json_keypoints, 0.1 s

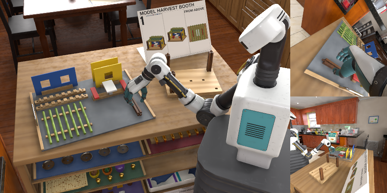R 528 -189 69, 7 -6 -100, 71 71 1, 35, tips 15 22 124, 21 72 125, 4 73 125, -12 73 122, -28 75 109. Base. Camera 10 872 1076, 31 -70 -64, -92 -39 -2
{"arm": {"points": [519.3, -181.3, 188.2, 508.5, -208.6, 68.6, 547.8, -169.5, 69.0], "thumb": [15.1, 21.8, 124.1], "index": [21.1, 71.7, 124.9], "middle": [4.3, 72.9, 125.0], "ring": [-12.1, 72.6, 121.9], "little": [-27.6, 75.2, 108.9]}, "base": [0.0, 0.0, 0.000]}

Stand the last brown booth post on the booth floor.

{"arm": {"points": [520.4, -180.4, 177.4, 509.8, -209.1, 58.0, 549.3, -169.7, 58.1], "thumb": [15.2, 20.9, 123.7], "index": [21.1, 71.8, 124.9], "little": [-27.5, 75.3, 108.9]}, "base": [0.0, 0.0, 0.001]}
